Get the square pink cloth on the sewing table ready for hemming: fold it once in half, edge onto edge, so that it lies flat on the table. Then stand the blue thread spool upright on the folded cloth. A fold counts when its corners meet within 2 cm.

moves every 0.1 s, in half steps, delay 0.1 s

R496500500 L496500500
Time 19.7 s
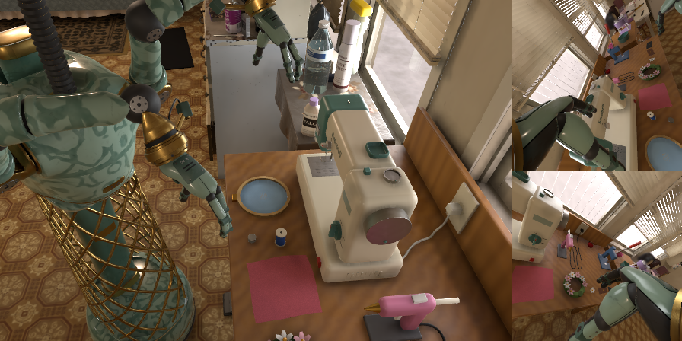C545 R481624350500600500577500436081t513490603i518589604m503590605e407585355 L512604430500600500423500564080t513510603i518411604m503411605e449578426

Lm500501500
Li498500500m500516499
Li496500500m500537488
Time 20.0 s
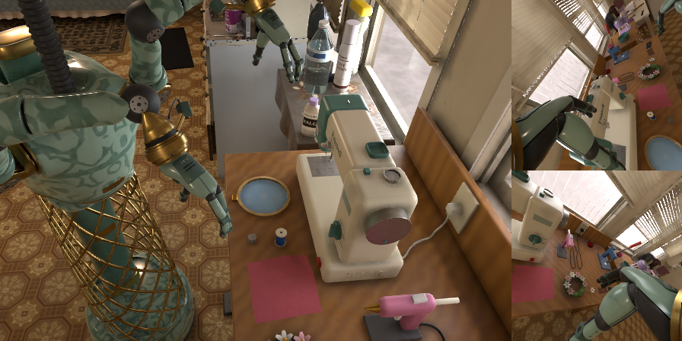C545 R481624350500600500577500436081t513490603i518589604m503590605e407585355 L512605430500600500423500564080t513510603i518411604m503411605e449578426

Li496500500m501547468
Li497500500m502537463
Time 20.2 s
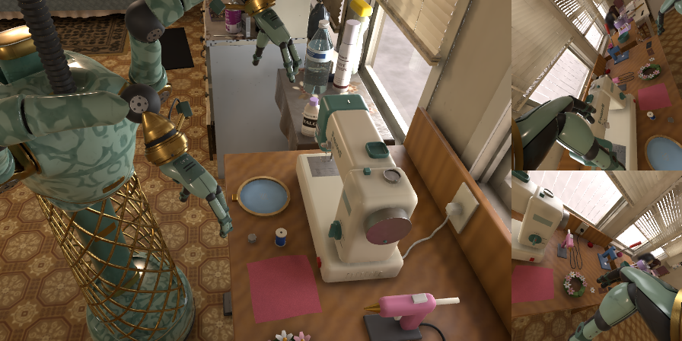C545 R481624350500600500577500436081t513490603i518589604m503590605e407585355 L512605430499600500423500564073t513510603i515411604m503437600e449578426

Lm501517472
hold
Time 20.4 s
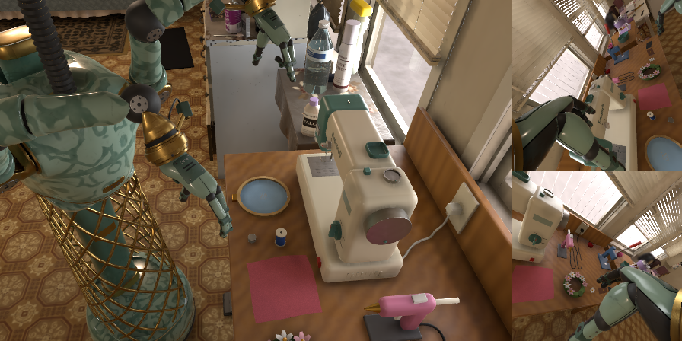C545 R481624351500600500577500436081t513490603i518589604m503590605e407585355 L512605430499600500423500564061t513510603i514411604m505461573e449578426

Lm500502494
Lm500500496
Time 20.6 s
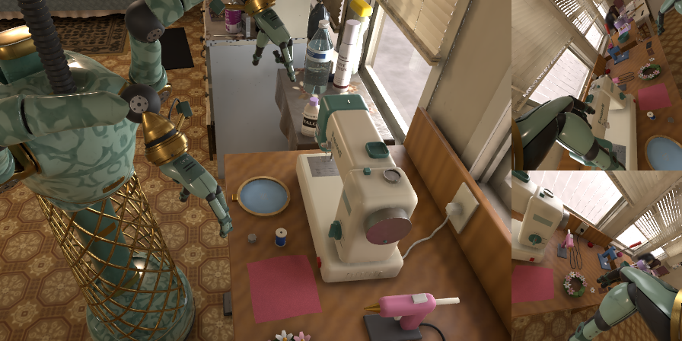C545 R481624350500600500577500436081t513490603i518589604m503590605e407585355 L512605430500600500423500564060t513510603i513411604m505463566e449578426

Le498496506
Le491488520
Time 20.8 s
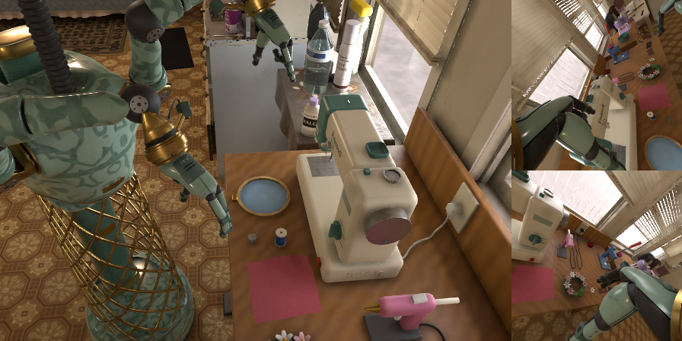C545 R481624350500600500577500436081t513490603i518589604m503590605e407585355 L512605430499600500423500564060t513511603i513411604m505464563e449578426

Le485486531
Le487486534
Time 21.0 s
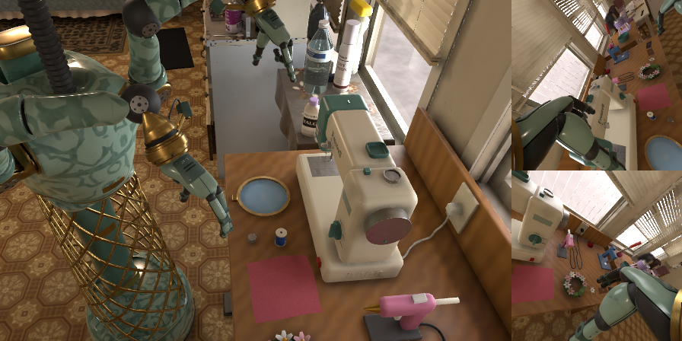C545 R481624350500600500577500436081t513490603i518589604m503590605e407585355 L512605430499600500423500564061t513511603i513411604m505463563e448576428

Lt500498500i500501500e489488534
L496508492498498500500t500490501i500509501
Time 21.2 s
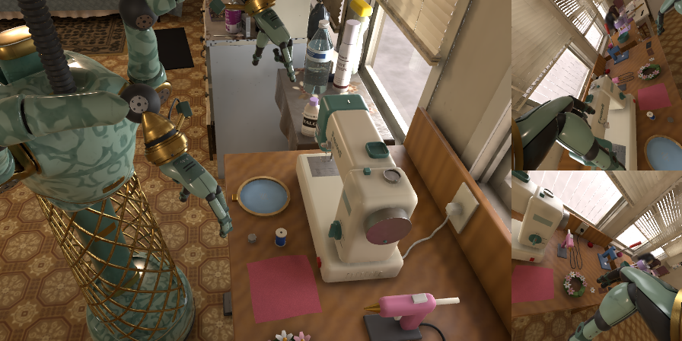C545 R481624351500600500577500436081t513490603i518589604m503590605e407585355 L512605430499600500423500564061t513511603i513411604m505463563e446575432

L495522480494494502500t500487501i500513501e494500496
L495538468492492504500t500485501i500515501
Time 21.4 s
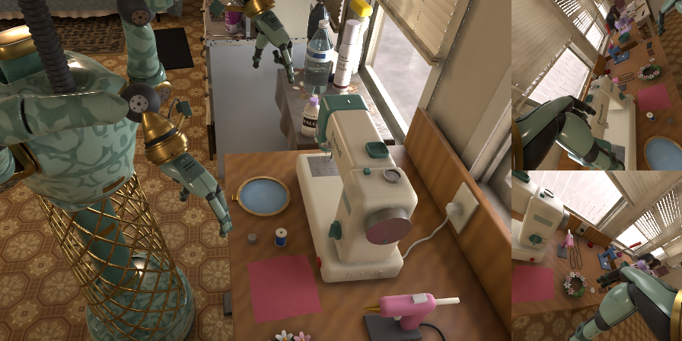C545 R481624351500600500577500436081t513490603i518589604m503590605e407585355 L512606429499600498423500563052t513505604i513417605m505463563e444574434

L493550458488490506500t500487500i500513500
L490562450486488508500t500496500i500504500
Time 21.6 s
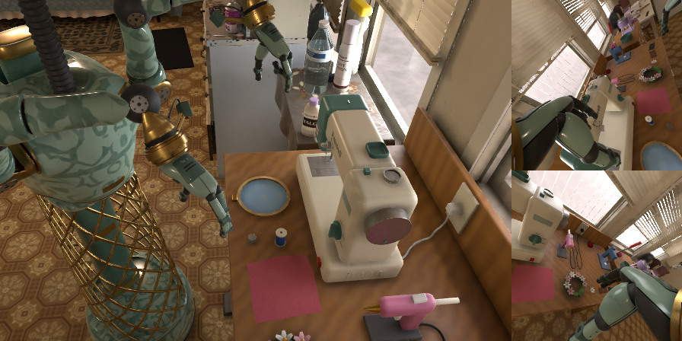C545 R481624350500600500577500436081t513490603i518589604m503590605e407585355 L511611425497600495421501561039t513496605i513426605m505463563e443574433

L490570444484486509500t500499500i500501500e497508476
L492574442482484509500t500499500i500502500e500504488
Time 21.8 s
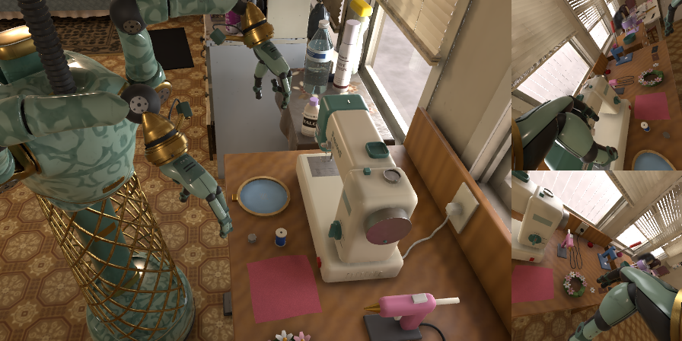C545 R481624350500600500577500436081t513490603i518589604m503590605e407585355 L510619418494599489418501557033t513493604i513430605m505463563e442575429

L490574442482484509500t500493500i500508500m500500499e506502498
L490574442482484509500t500497500i500503500e514504496
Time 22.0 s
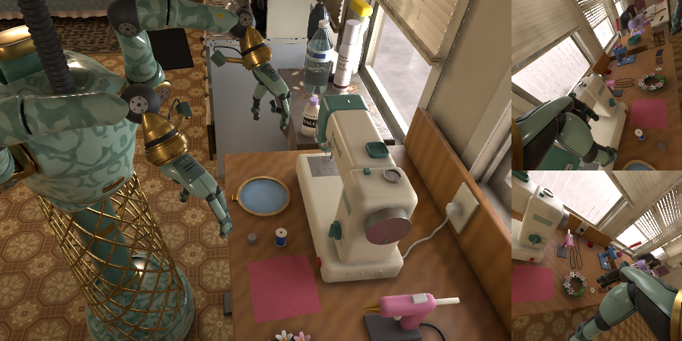C545 R481624350500600500577500436081t513490603i518589604m503590605e407585355 L510627412491598482414502551033t513492605i513430605m505463563e442576428

L490574440482484511500t500496500i500504500e524508487
L492576438480486511500t499500500i500498500e534508489
